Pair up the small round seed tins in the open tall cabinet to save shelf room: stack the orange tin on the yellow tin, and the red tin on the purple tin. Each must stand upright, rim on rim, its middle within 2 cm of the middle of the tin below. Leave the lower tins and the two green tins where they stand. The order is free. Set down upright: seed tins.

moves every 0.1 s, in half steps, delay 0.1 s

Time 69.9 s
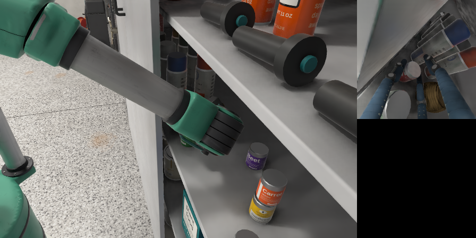C535 R502608414476542588489409540055e410514341

hold
hold
R500478500500500500460
R500458500
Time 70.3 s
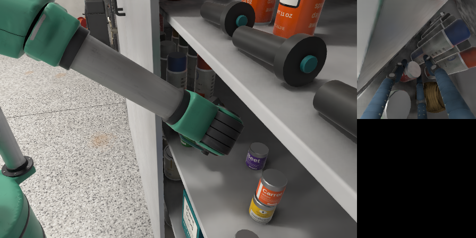C535 R502608414476542588489409540055e410514341

R507446496502504499500
R514450493503508501500e481492493
R520458487507514503500
R525464483508520502500
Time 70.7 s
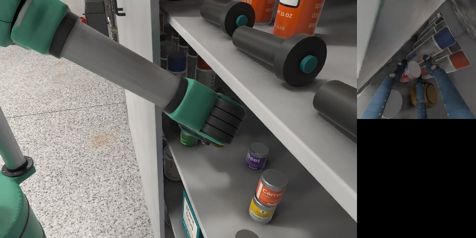C535 R504599413478541589490409540054e406511340

R530464477506528501500
R534458472503532501500
R528456459499534498500
R525458444497536499500
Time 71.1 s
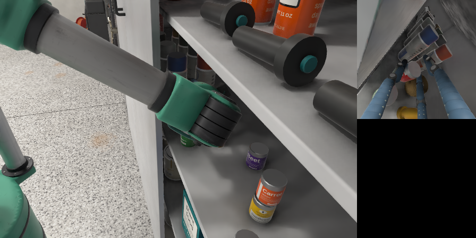C535 R510591409494537593498407537053e399508338

R521456431496538501500
R526460420494540502500
R535468419494540502500
R544478425496538501500
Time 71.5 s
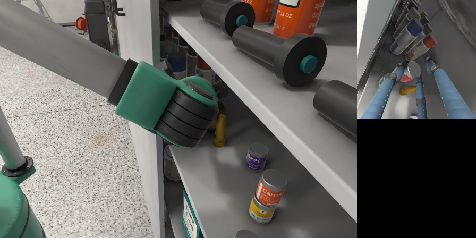C535 R515582395518539590508408538053e384503336

R558492435496536501500
R571502445497536499500
R591514456498536501500e513510498
R605524463499538498500
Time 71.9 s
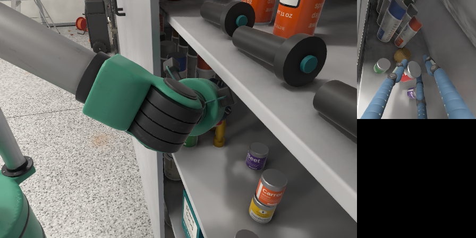C535 R526580381540541582519409537053e379501336

R610530470499538498500
R601534478499536498500
R580530487499528498500
R557522491499520498500
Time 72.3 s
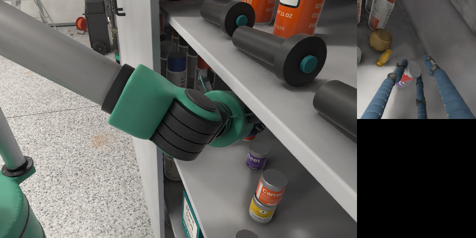C535 R547585375558542570527409532053e387504335

R530510494500512500500
R512504499
hold
hold
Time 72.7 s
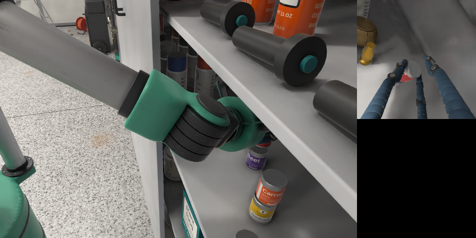C535 R555588373564542564530409529053e391506335

hold
hold
hold
hold
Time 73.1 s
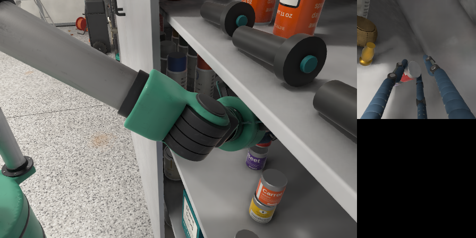C535 R555588373564542564530409529053e391506335

hold
R500500500
R500504500
R499510498
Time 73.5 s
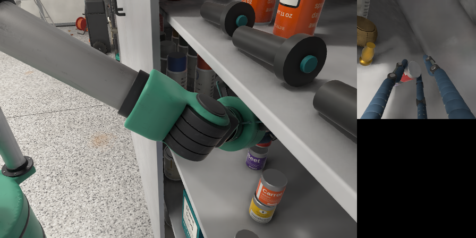C535 R555588373564542564530409529053e391506335

R499512498
R501510497
R501510497
R499510498
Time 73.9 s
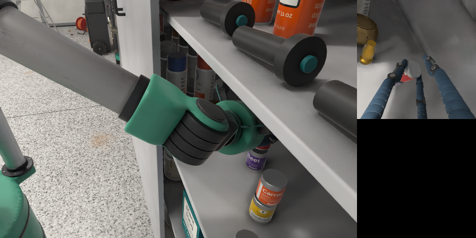C535 R555590373564542564530409529053e391507335

R498510501
R501508502
R501508502
hold
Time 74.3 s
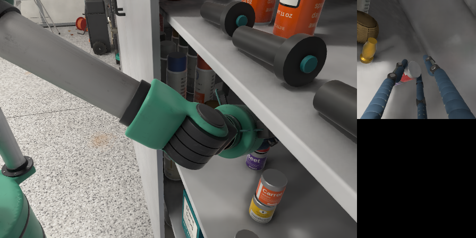C535 R555593373564542564530409529053e392507335

hold
hold
hold
R500500500500500500531
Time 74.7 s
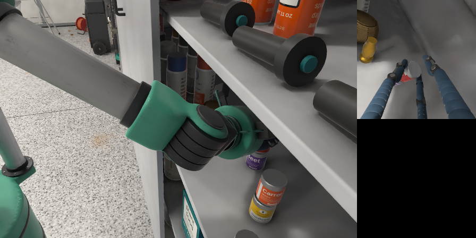C535 R555593373564542564530409529053e392508335

hold
hold
hold
hold
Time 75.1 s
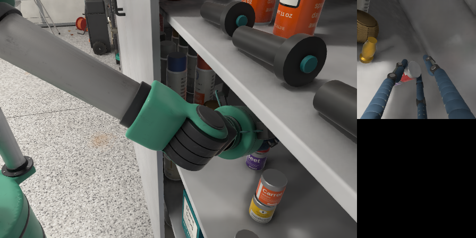C535 R555593373564542564530409529058e392508335

hold
hold
hold
R488488489
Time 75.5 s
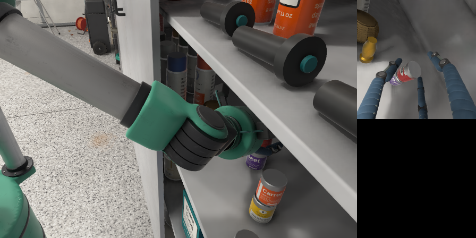C535 R555593373564542564530409529084e392508335

R474474476
R458456463500502500500
R447452456500506500500
R438452455500512500500
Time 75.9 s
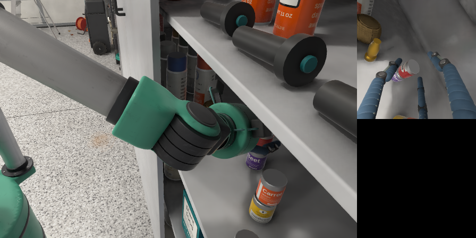C535 R550589369565541564530409529084e386505335

R437456453500518500500
R439472449498524501500
R437486441498528501500
R436504430498532501500
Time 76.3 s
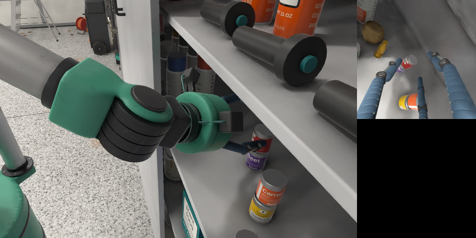C535 R538580359573541555532409525084e367501337

R434516416498534501500
R433520415499536503500
R437520420499534503500
R448516434498530501500
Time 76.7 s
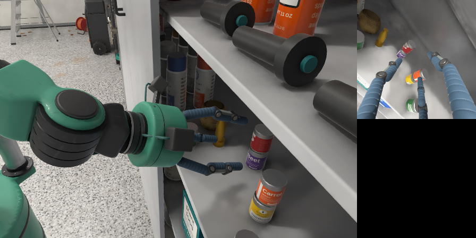C535 R524582343583541537537409517084e347503341

R463514448498522501500
R478508471498512501500
hold
hold
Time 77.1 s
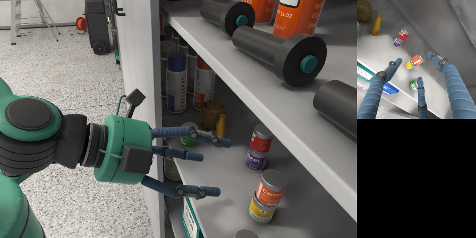C535 R516584333588541524539409511084e336506344

hold
hold
hold
hold
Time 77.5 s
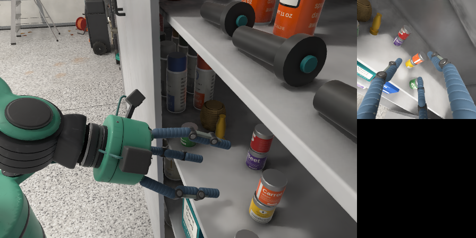C535 R516585333588541524540409511084e336505344

hold
hold
hold
hold
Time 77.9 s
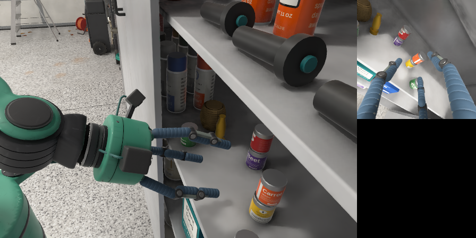C535 R516585333588541524540409511084e336505344

hold
hold
hold
hold
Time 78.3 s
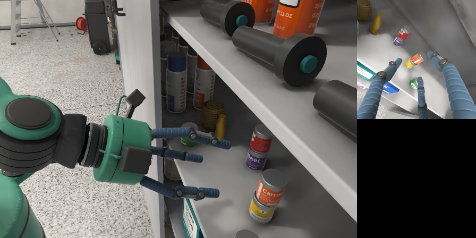C535 R516585333588541524540409511084e336505344

hold
hold
hold
hold
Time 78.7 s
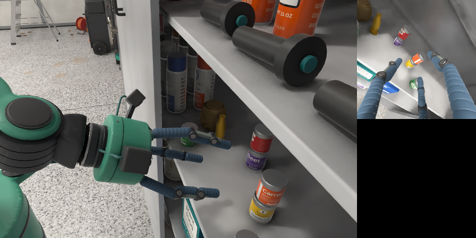C535 R516585333588541524540409511084e336505344

done
